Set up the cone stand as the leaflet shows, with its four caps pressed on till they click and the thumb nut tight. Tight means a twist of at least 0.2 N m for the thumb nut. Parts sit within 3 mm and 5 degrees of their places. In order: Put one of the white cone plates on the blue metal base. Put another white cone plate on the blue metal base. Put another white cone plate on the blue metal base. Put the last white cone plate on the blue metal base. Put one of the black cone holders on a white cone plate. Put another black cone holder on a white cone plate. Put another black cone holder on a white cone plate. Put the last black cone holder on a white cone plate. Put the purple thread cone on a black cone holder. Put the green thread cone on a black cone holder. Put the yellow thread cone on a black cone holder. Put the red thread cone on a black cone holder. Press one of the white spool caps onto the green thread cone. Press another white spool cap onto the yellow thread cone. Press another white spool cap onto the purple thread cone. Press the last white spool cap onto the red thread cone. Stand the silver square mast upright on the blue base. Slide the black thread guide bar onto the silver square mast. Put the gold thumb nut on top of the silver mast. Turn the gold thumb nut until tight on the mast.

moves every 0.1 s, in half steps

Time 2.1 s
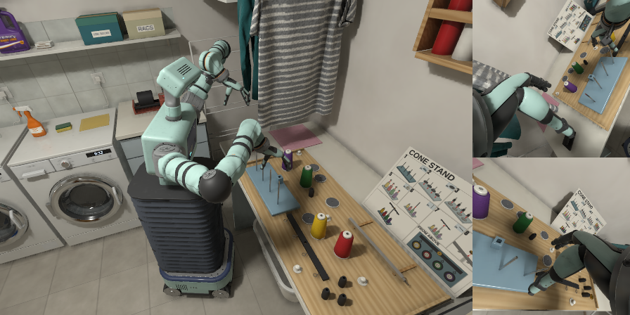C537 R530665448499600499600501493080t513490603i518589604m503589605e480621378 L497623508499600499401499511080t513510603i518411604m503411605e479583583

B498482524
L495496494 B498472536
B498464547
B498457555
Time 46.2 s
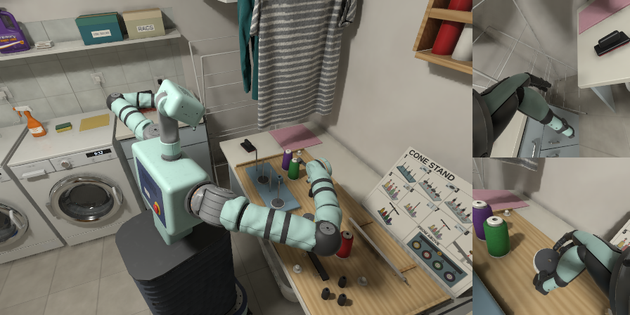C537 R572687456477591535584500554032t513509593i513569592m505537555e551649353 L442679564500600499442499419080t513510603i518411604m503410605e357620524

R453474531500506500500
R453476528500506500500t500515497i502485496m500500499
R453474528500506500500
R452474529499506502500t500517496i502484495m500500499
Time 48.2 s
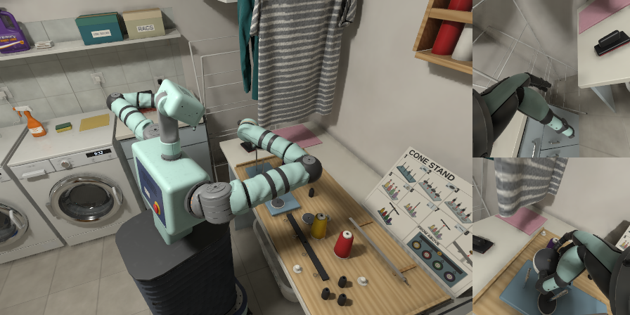C537 R519669493486591539595501533032t514509593i513569592m505538553e551635409 L442679564500600499442499419080t513510603i518411604m503410605e357620524

R466514520
R480524510
R490516503
hold
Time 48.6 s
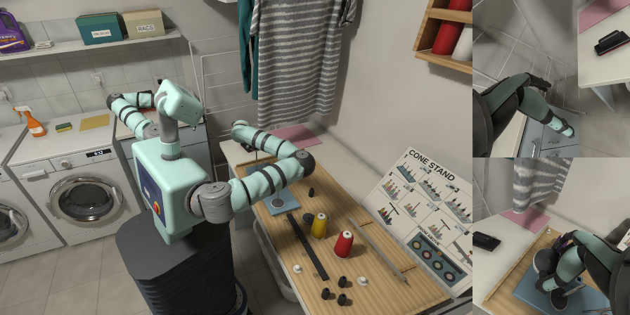C537 R514673497487591539595501531032t514509593i513569592m505538553e548636415 L442679564500600499442499419080t513510603i518411604m503410605e357620524

hold
R500498497
hold
R502500497
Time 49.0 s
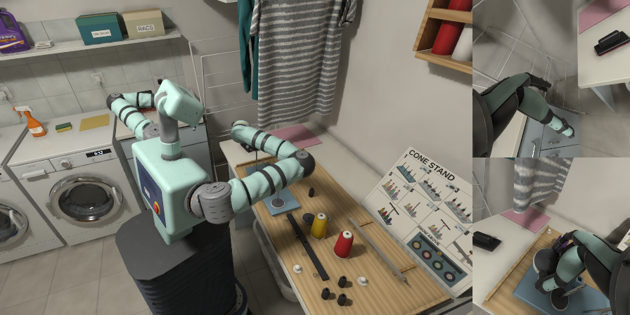C537 R514673497486591539595501531032t514509593i513569592m505538553e548636415 L442679564500600499442499419080t513510603i518411604m503410605e357620524

R504504498
R502506497
R500506497
R497510498
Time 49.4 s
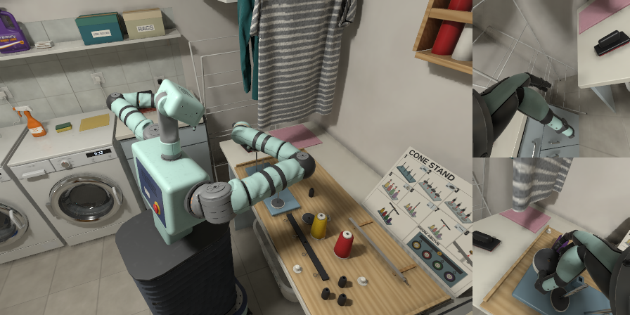C537 R514674497487591539595501531032t515509593i514569592m505538553e548637415 L442679564500600499442499419080t513510603i518411604m503410605e357620524

R497518498
R501526498
R501534498
R501544498
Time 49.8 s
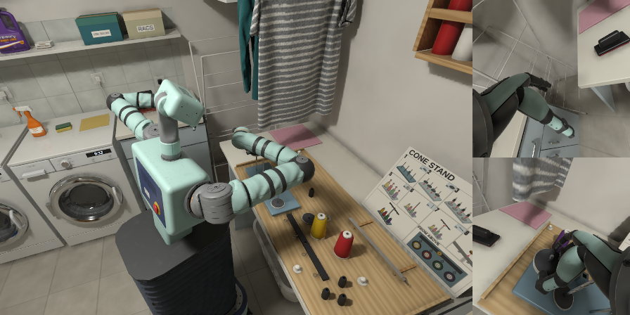C537 R514682497486591539595501531032t514509593i513569592m505538553e548641415 L442679564500600499442499419080t513510603i518411604m503410605e357620524

R500550497
R500552497
R500552497
R500550497
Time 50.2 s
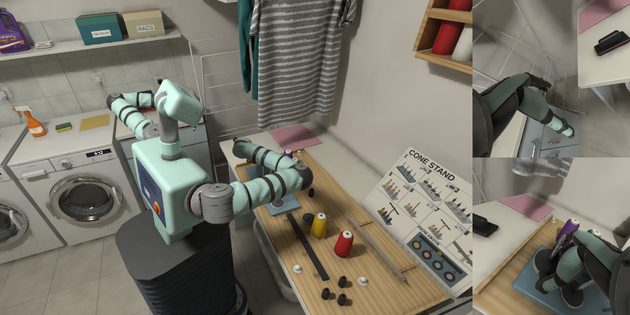C537 R514694497486591539595501531032t514509593i513569592m505538553e548650415 L442679564500600499442499419080t513510603i518411604m503410605e357620524

R500548497
R502548497
R502546497
R501538498t499518496
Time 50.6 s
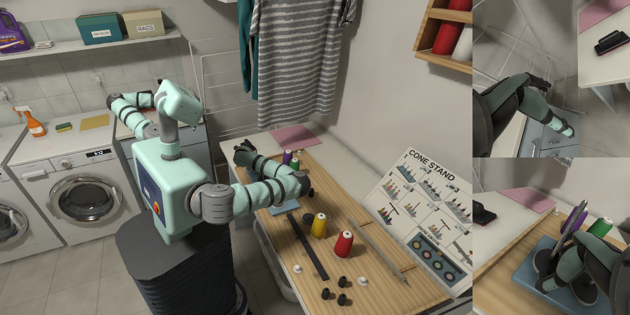C537 R514705497486591539595501531032t514509593i513569592m505538553e547657414 L442679564500600499442499419080t513510603i518411604m503410605e357620524

R501528498
R501514498
hold
hold
Rt500509498i501491498
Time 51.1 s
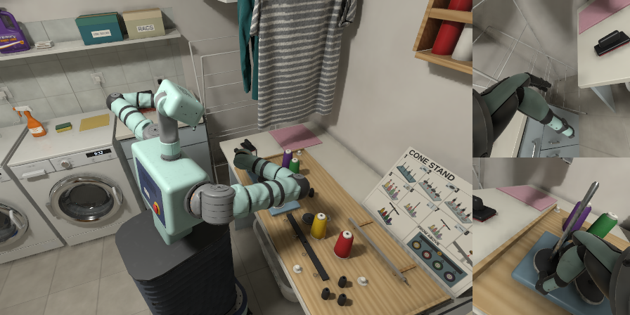C537 R514707497486591539595501531032t514509593i513569592m505538553e546660414 L442679564500600499442499419080t513510603i518411604m503410605e357619524

Rt500500501i500499500
R500498497501500498500t500499501i500501501
R500498497t500498503i500502503
Rt500497503i500503504
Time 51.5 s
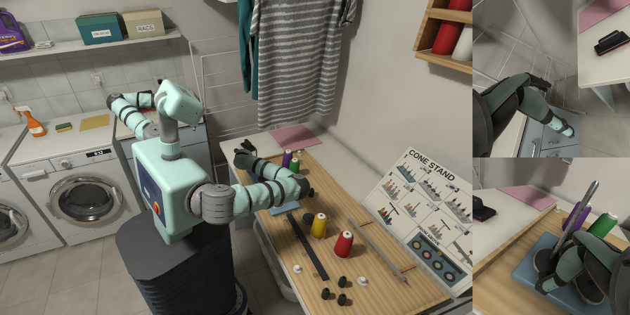C537 R514707497486591539595501531034t514507594i513570593m505538553e546660414 L442679564500600499442499419080t513510603i518411604m503410605e357620524

Rt499497503i500503504
Rt499493507i500505507m500499503
Rt499493507i500506506m500499506
Rt498493505i500506505m500499506
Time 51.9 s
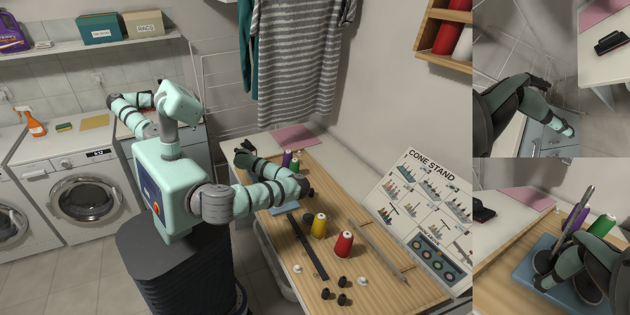C537 R514706497487591540595500531041t516503602i514577602m505536557e546660414 L442679564500600499442499419080t513510603i518411604m503410605e357619524

Rt495496501i499505502m500500505
R498504499t495496500m500500504
R498502499t494497499
R500488497t493497499
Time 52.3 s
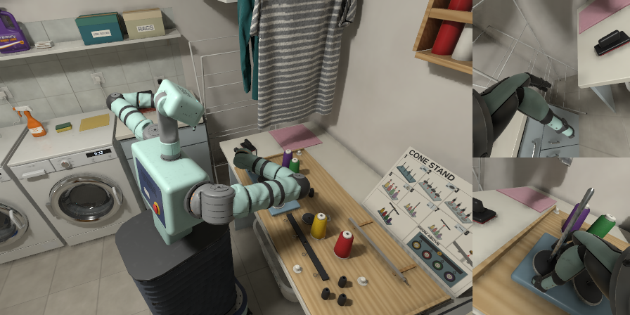C537 R514706497487591539595501531045t514500602i513580603m505536562e546660414 L442679564500600498442499419080t513510603i518411604m503410605e357620524

R498464496t493497498
R498440496t499499499i500499499
R498426496t503501500i500498499
R498420496e507444505
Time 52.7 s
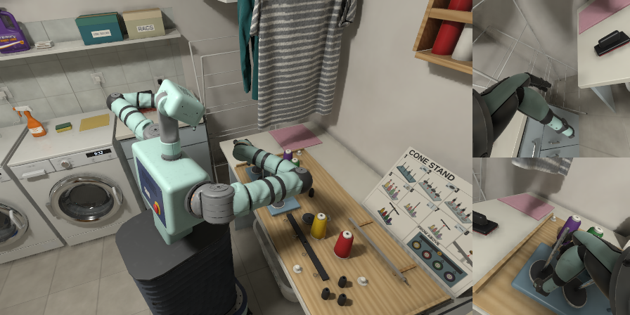C537 R514693497487591539595500531046t511499601i513579602m505536562e548653414 L442679564500600499442499419080t513510603i518411604m503410605e357620524

R500418497
R501410496
R503400495
R507396493498498499500
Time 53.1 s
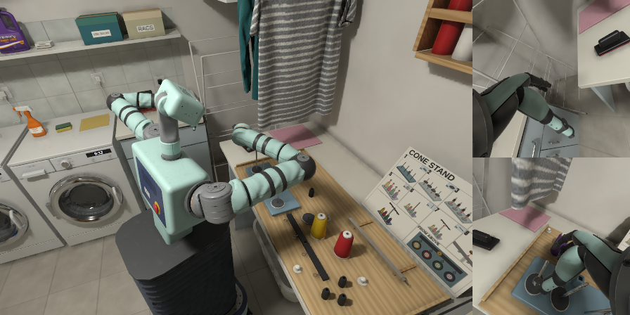C537 R515673496487591539595500531045t512500601i513579602m505536562e549638414 L442679564500600499442499419080t513510603i518411604m503410605e357619524

R515396486497496498500
R531416471492494494500
R551448450487488491500
R564484438482484487500e526510433
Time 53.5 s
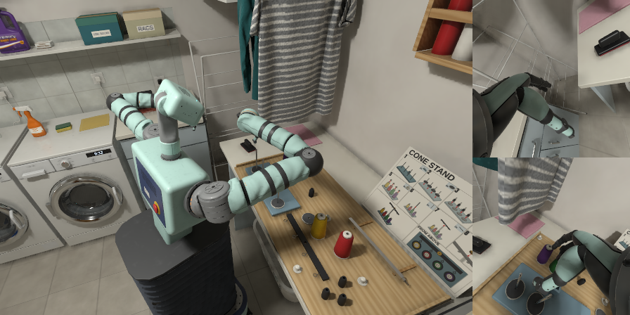C537 R522658490489594533593498537045t513500601i513579602m505536562e551627406 L442679564500600498442499419080t513510603i518411604m503410605e357619524

R571518435480482483500e524530431
R568540436478480482500e521536429
R559550434478480482500e516542433
R553554432476480483500e513540430
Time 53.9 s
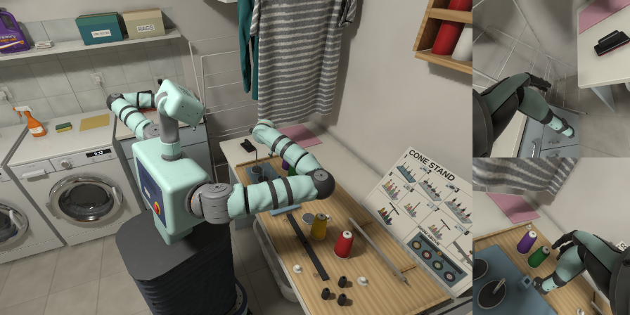C537 R538668473499599515585493553045t512500601i513579602m505536562e556635390 L442679564500600498442499419080t513510603i518411604m503410605e357620524

R550552430476480483500
R547552428477478481500
R542552427477478481500
R534550426477480481500
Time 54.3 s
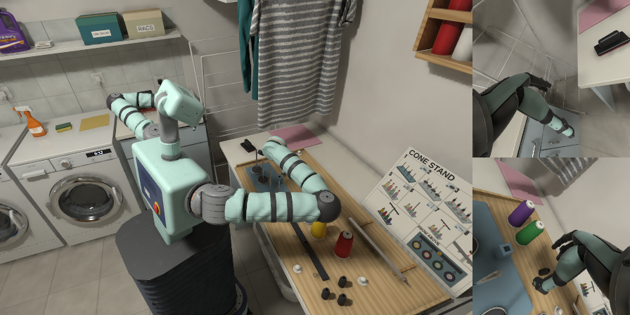C537 R548679458510599500575493566045t512500601i513579602m505536562e556641373 L442679564500600499442499419080t513510603i518411604m503410605e357620524

R526550423477480481500
R521552419477480484500
R520552414477480484500
R520550414479482485500
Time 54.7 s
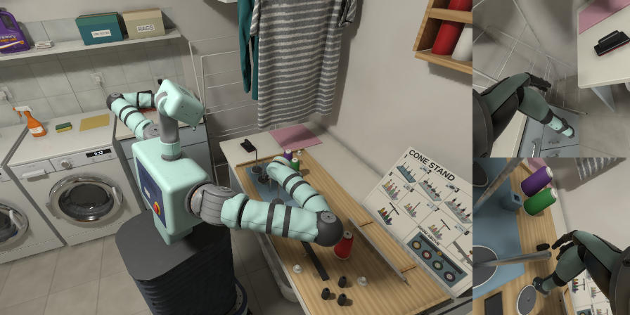C537 R554691439525596485562496578045t512500601i513579602m505536562e553644357 L442679564500600499442499419080t513510603i518411604m503410605e357620524

R519550415480484486500
R518544427485486490500
R515534444490490493500
R508520464493496495500
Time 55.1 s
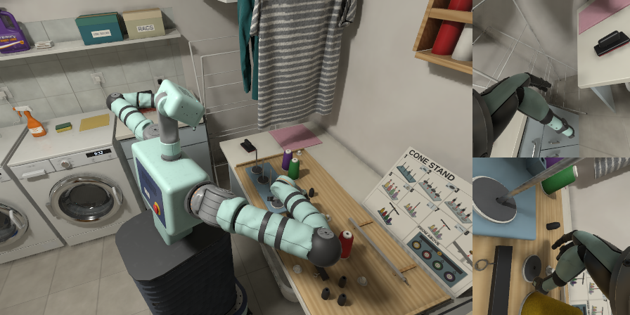C537 R559702422535591478553500585045t512500601i513579602m505536562e546643342 L442679564500600499442499419080t513510603i518411604m503410605e357620524

R503506485
R500500497
R498498499500500500500
hold
hold
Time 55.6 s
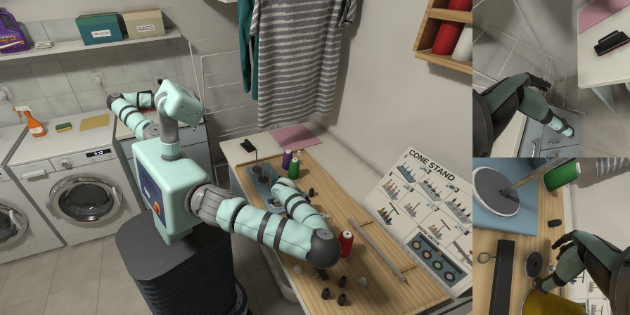C537 R559702421536590477553501585045t512500601i513579602m505536562e545642341 L442679564500600499442499419080t513510603i518411604m503410605e357620524

R505510496
R512524494
R513532492
R511534491
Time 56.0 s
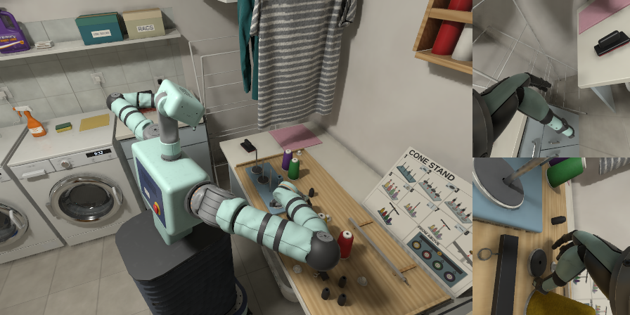C537 R561707420536590477553501585045t512500601i513579602m505536562e545645341 L442679564500600499442499419080t513510603i518411604m503410605e357620524

R511526491
R507518493
R503508495
hold
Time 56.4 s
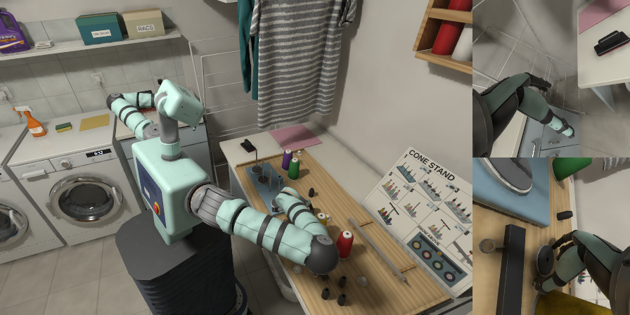C537 R563712419536590477553501585045t512500601i513579602m505536562e545647340 L442679564500600499442499419080t513510603i518411604m503410605e357620524

Rt499500500
hold
R498500499t500502498i500497497
R501504498t501505494i500495494
R502506497t501505494i500495494
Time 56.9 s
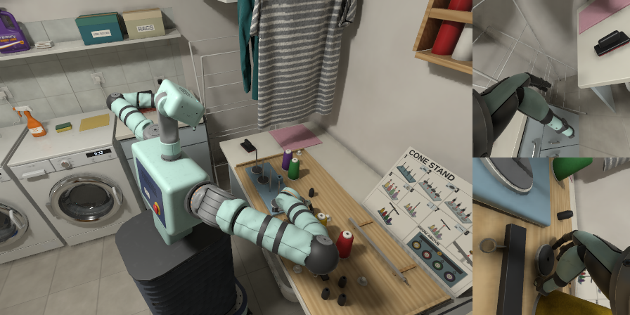C537 R563712419536590477553501585043t511501600i512577600m505536562e545647340 L442679564500600499442499419080t513510603i518411604m503410605e357620524

R501506498t501505494i500496494
Rt501505495i500496495
R501500498t501505496i500495496
Rt501503501i501497501
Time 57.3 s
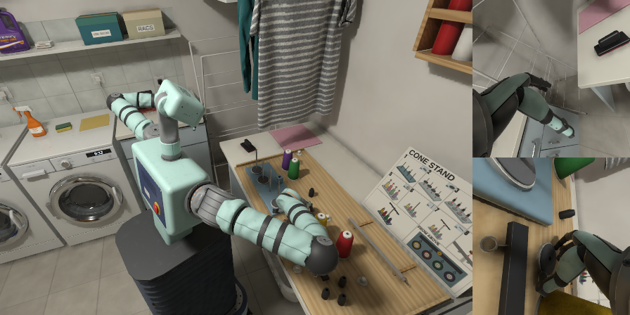C537 R564714419536590477553501585033t513507592i512571592m505536562e545648340 L442679564500600499442499419080t513510603i518411604m503410605e357620524

Rt500503502i501496502m500500499
Rt500503501i501495500m500500498
Rt500505498i501494497
R500496497m500500498
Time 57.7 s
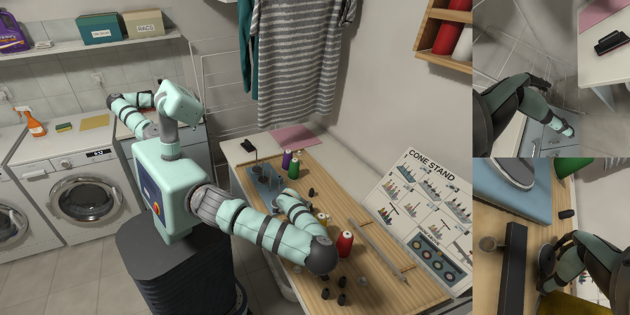C537 R564713419536590477553500585032t512508593i513570593m505536561e545647340 L442679564500600499442499419080t513510603i518411604m503410605e357620524

R500490497
R501480498i500496499
R500472500t500506499i500495499m500500499
R497462500
